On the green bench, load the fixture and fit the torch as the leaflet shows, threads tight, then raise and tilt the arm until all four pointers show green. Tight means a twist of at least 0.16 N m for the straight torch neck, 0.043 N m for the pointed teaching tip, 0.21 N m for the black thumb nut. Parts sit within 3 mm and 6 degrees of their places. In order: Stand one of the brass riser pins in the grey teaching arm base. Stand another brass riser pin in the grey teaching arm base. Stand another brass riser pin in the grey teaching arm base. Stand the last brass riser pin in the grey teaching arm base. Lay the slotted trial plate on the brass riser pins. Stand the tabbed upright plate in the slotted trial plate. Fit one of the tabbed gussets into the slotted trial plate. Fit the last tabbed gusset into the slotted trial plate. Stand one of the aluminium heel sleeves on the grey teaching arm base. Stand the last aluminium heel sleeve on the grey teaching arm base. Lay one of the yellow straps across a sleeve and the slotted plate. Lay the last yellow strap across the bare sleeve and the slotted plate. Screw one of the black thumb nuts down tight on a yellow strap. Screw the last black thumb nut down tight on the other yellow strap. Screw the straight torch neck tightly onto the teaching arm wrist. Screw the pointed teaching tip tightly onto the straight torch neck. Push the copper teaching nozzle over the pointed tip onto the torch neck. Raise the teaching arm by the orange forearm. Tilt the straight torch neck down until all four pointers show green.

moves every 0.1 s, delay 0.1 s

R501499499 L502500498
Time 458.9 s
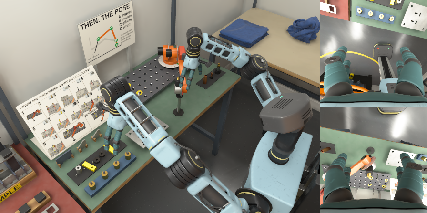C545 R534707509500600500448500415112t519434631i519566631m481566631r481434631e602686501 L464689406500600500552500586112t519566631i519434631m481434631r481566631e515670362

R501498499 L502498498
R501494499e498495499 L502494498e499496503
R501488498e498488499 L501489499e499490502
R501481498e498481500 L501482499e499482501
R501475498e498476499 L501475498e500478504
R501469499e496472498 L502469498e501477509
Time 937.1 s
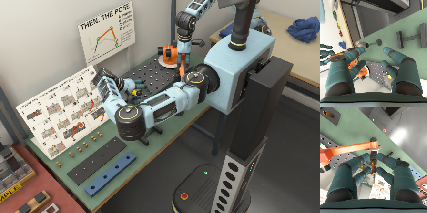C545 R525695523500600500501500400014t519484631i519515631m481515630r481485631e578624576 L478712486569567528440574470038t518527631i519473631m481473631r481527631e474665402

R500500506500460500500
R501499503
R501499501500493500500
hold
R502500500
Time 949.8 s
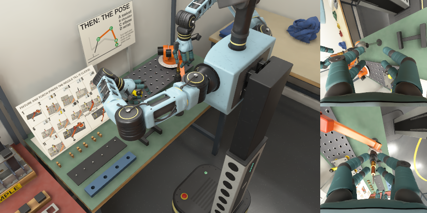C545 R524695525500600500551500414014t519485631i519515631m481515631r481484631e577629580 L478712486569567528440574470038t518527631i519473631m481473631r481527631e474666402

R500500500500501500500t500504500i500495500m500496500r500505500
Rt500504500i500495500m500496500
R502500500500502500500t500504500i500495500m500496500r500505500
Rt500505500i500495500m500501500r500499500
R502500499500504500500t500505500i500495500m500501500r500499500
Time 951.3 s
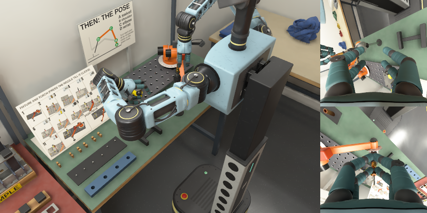C545 R525696522500600500494500400000t519494630i519504630m481509630r481493630e577624576 L478712486569567528440574470038t518527631i519473631m481473631r481527631e474666402

R501499498500517501500r500522487
Rt500514493m500480489
Rr500518489
hold
R501500500i500477486m500479488
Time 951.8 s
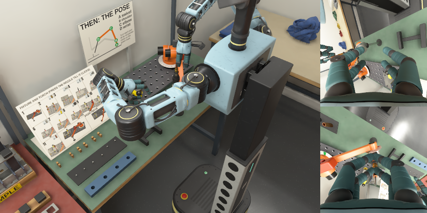C545 R525696521500600500475500403000t519494630i519504630m481507630r481496629e578622574 L478712486569567528440574470038t518527631i519473631m481473631r481527631e474666402

hold
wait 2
R501500501500499500500i500478486r500518489
R501500501500498500500t500508495i500485491m500486492r500511493
R501500501500496500500t500497500i500500498m500500499r500498500
R502500502500491500500t500490501i500511501m500509501r500488502
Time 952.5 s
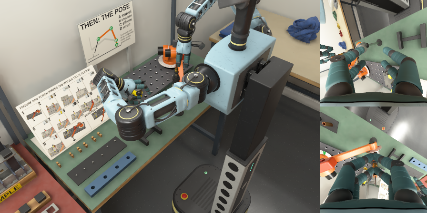C545 R525696522500600500477500403000t519494630i519505630m481506629r481496629e578622574 L478712486569567528440574470038t518527631i519473631m481473631r481527631e474666402

R502499504500475500500t500490501i500512501m500510501r500488502e500506506
R502499507500458500500t500492501m500510502r500490502e499511510
R501499509500446500500e498516513
R500500509500444500500m500502501e497518513
R500500506500459500500
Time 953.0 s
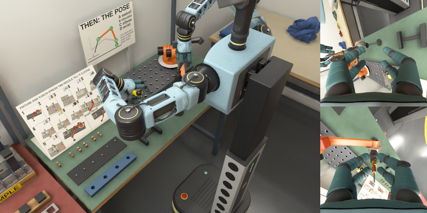C545 R524695524500600500526500403017t519483631i519516631m481517631r481484631e578626577 L478712486569567528440574470038t518527631i519473631m481473631r481527631e474665402

Ri500501500
hold
R501499500
hold
hold
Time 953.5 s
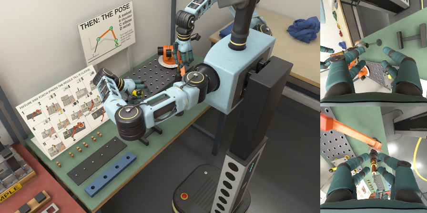C545 R524695525500600500551500414018t519483631i519517631m481517631r481483631e577629579 L478712486569567528440574470038t518527631i519473631m481473631r481527631e474665402

hold
R503500500t500504500i500495500m500494500r500505500
R504500500
Rt500504500r500505500
R503499500500501500500t500504500i500495500m500494500r500505500
Rt500504500i500495500m500499499r500505500
R502500500500502500500t500504500m500500499r500501500
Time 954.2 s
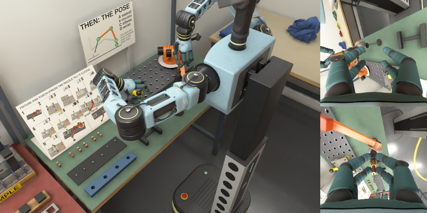C545 R524695525500600500551500414008t519488631i519512631m481512632r481488631e577629580 L478712486569567528440574470038t518527631i519473631m481473631r481527631e474665402

R502500500500502500500t500504500i500495500m500500499r500500499
R502500499500504500500t500504500i500495500
R503500498500510500500t500504500
R503500497500517500500t500501499i500497498m500495498r500505498
R503500497500522500500t500506496i500490494m500488495r500513495
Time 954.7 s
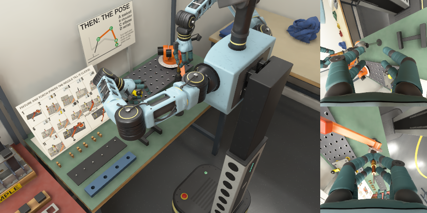C545 R525696525500600500546500411000t519493631i519507631m481513631r481488631e577628579 L478712486569567528440574470038t518527631i519473631m481473631r481527631e474665402

R503500496500525500500t500511493i500481489m500480490r500522490
R503499496500525500500t500515492i500477486m500475487r500525487
R502499496500525500500t500514493i500478487m500476487
R502499496500525501500r500524487
R502499496500526501500
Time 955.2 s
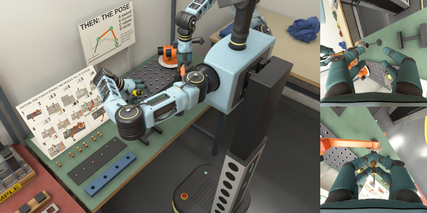C545 R525696523500600500513500401000t519494629i519505630m481510630r481491630e578625577 L478712486569567528440574470038t518527631i519473631m481473631r481527631e474665402

R502499496500526500500
R501499496500524500500
R500499498500517500500r500516490
Rr500517490
R501500500t500501502i500499501m500500502r500499503
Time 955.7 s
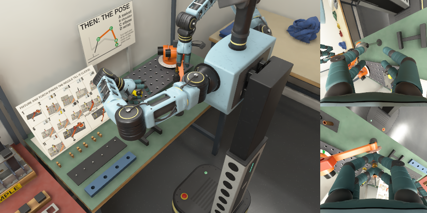C545 R525696522500600500477500403000t519494629i519505630m481506629r481497628e578622574 L478712486569567528440574470038t518527631i519473631m481473631r481527631e474665402

Rr500499503
Rt500502501i500499501
Rt500502499i500497499m500499500r500501500
Rt500509495i500486493m500488494r500512494
Rt500515492i500477487m500479489r500521488
Rt500518490i500473483m500475485r500525484
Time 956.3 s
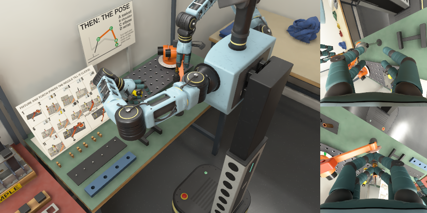C545 R525696521500600500475500403000t519495631i519506631m481507631r481495631e578622574 L478712486569567528440574470038t518527631i519473631m481473631r481527631e474665402

Rt500517491r500524485
Rt500514492i500477486m500479487r500520487
R501500501500499500500t500504497i500490494m500491495r500507495
R501500501500497500500t500492500i500506499m500505500r500492500
R501499502500494500500t500488501i500511500m500510501r500487501
R502499503500483500500
R502499506500466500500i500508501m500509501
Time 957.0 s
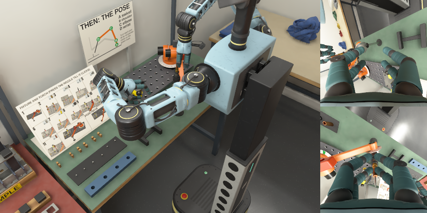C545 R525696522500600500480500402008t519487631i519511631m481512631r481489630e578622574 L478712486569567528440574470038t518527631i519473631m481473631r481527631e474665402

R502499508500451500500m500504500
R500499509500443501500
R500500508500451500500
R500500505500469500500
hold
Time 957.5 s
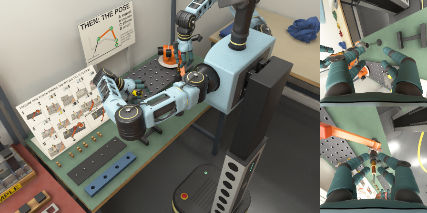C545 R525695525500600500545500411017t519483631i519517631m481517631r481483631e577628579 L478712486569567528440574470038t518527631i519473631m481473631r481527631e474665402

hold
hold
hold
hold
Rt500506500i500494500m500495500r500505500
hold
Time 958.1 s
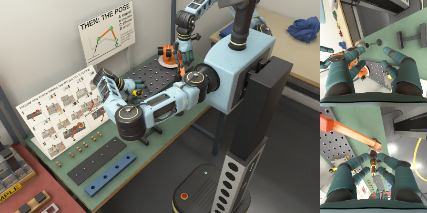C545 R525695525500600500551500414017t519483631i519517631m481517631r481483631e577630580 L478712486569567528440574470038t518527631i519473631m481473631r481527631e474665402

R501500499500501501500t500506500m500495500r500505500
Rt500506500i500494500m500495500r500505500
R502500499500501500500t500506500i500494500m500495500r500505500
R502499500500501500500t500506500i500494500m500495500r500501500
R502499500500502500500t500502499i500497499m500497499r500504499
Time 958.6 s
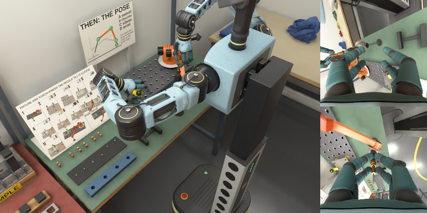C545 R524695525500600500550500413000t519493631i519508631m481511632r481488632e577629580 L478712486569567528440574470038t518527631i519473631m481473631r481527631e474665402

R502500499500504500500t500506497i500491495m500490495r500512495
R503500498500510500500t500511493i500482489m500481490r500521489
R503500497500517500500t500515491i500477486m500475486r500527485
R503500496500523500500i500478486m500476486r500526485e501491494
R503500496500525500500e502490493
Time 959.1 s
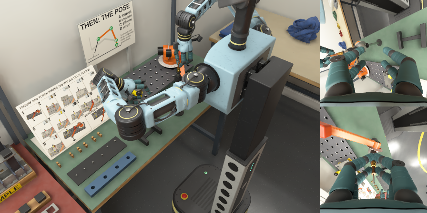C545 R525696524500600500538500407000t519495630i519506630m481510631r481490631e577629579 L478712486569567528440574470038t518527631i519473631m481473631r481527631e474665402

R502500496500525500500
R502499496500525500500r500525486
R501499496500525500500
R501499496500526500500
R501499496500525501500
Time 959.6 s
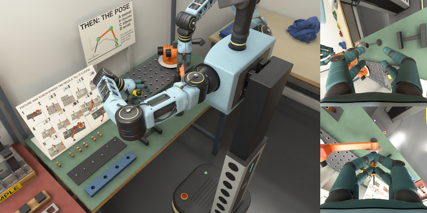C545 R525696523500600500501500400000t519495630i519505630m481505629r481496629e578625576 L478712486569567528440574470038t518527631i519473631m481473631r481527631e474666402

R501500496500524501500i500478487m500481490r500519489
R501500497500517501500m500481489
hold
hold
hold
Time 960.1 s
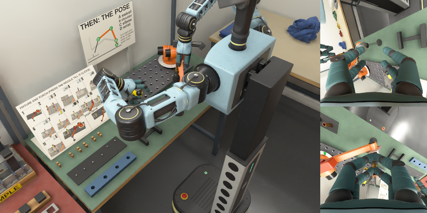C545 R525696521500600500475500403000t519495630i519505630m481506629r481495629e578622574 L478712486569567528440574470038t518527631i519473631m481473631r481527631e474666402

hold
R502499501499499500500t500512493i500481488m500483490r500517490
R502499501499498500500t500503497i500492495m500494496r500506496
R502500501500495500500t500492501i500506500m500506501r500493501
R501500502500490500500t500488502i500512502m500511502r500488502
R501499504500475500500i500511502
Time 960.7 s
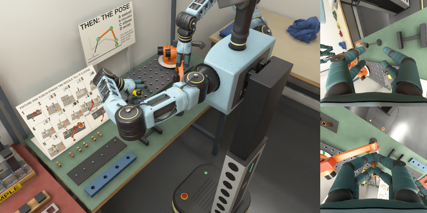C545 R525696522500600500479500402000t519491630i519507629m481508629r481493629e578622574 L478712486569567528440574470038t518527631i519473631m481473631r481527631e474666402

R501499507500458500500t500494501m500508502
R501499509500446500500
R500500509500444500500
R500500506500460500500
R501500503
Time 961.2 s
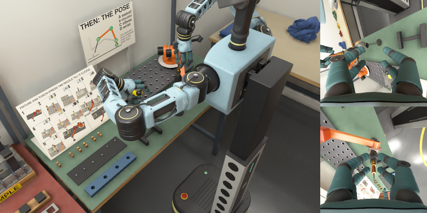C545 R525695525500600499541499409017t519483631i519517631m481517631r481483631e578628579 L478712486569567528440574470038t518527631i519473631m481473631r481527631e474666402

R502500501501493500500
R502499500
hold
hold
hold
Rt500505500i500494500m500494500r500505500
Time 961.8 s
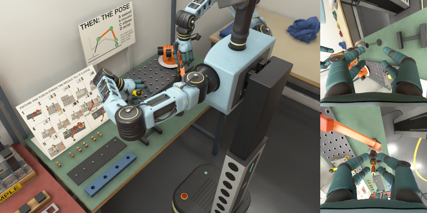C545 R524695525500600500551500414017t519483631i519517631m481517631r481483631e577629580 L478712486569567528440574470038t518527631i519473631m481473631r481527631e474666402

R502500500
R502500500500501501500t500505500r500505500
Rt500506500i500494500m500494500r500505500
Rt500505500i500494500m500494500r500505500
R502500500500501500500t500506500i500494500m500499500r500501500
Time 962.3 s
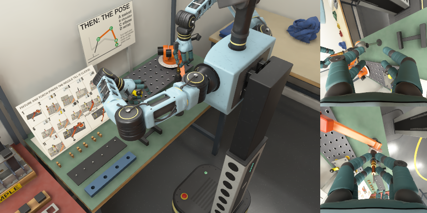C545 R524695525500600500550500414003t519490631i519510631m481511632r481488632e577629580 L478712486569567528440574470038t518527631i519473631m481473631r481527631e474666402

R502500500500502500500t500502499i500497499m500496498r500504499
R502500500500504500500t500506497i500491495m500488494r500512495
R502500499500510500500t500511493i500483489m500479489r500521489
R503500497500517500500t500515492i500477486m500473485r500526485
R503500496500523500500t500514492
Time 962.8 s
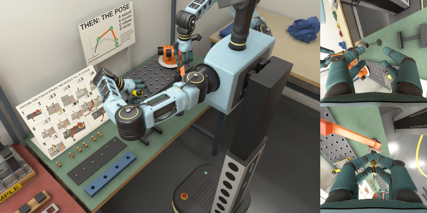C545 R525696525500600500544500410000t519494630i519505630m481510631r481490631e577629580 L478712486569567528440574470038t518527631i519473631m481473631r481527631e474666402

R503500496500525500500i500479487
R502500496499525500500
R502499496500525500500i500478487m500481488r500519489
R501499496500525500500
R501499496500525500500m500480488
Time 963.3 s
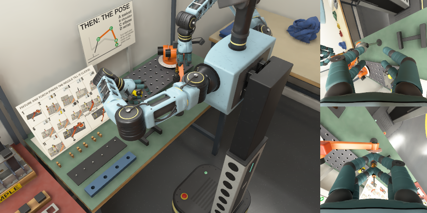C545 R525696523500600500509500400000t519495629i519505630m481504629r481495629e578626577 L478712486569567528440574470038t518527631i519473631m481473631r481527631e474666402

R501500496500525500500r500520488
R501500497500524500500
R500500498500517501500
hold
R501500500
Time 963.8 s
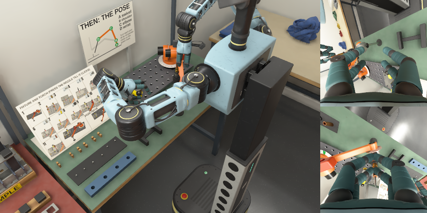C545 R525696522500600500476500403000t519495629i519505630m481505629r481494629e578623575 L478712486569567528440574470038t518527631i519473631m481473631r481527631e474666402

R501500501499501500500
hold
hold
R501499500500499500500i500479487r500520488
R501499501500497500500t500508496i500486492m500487493r500513493
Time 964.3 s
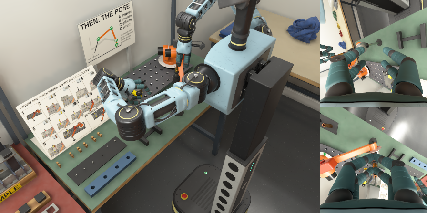C545 R525696521500600499475499403000t519495629i519505630m481505629r481494629e578623575 L478712486569567528440574470038t518527631i519473631m481473631r481527631e474666402

R501500501500495500500t500497500i500500499m500501499r500500499
R501500502500490500500t500489501i500511501m500511501r500490501
R502499504500475500500t500489501i500512501m500512501r500489501e500505505
R501499507500458500500m500511502
R501499509500445500500r500495501
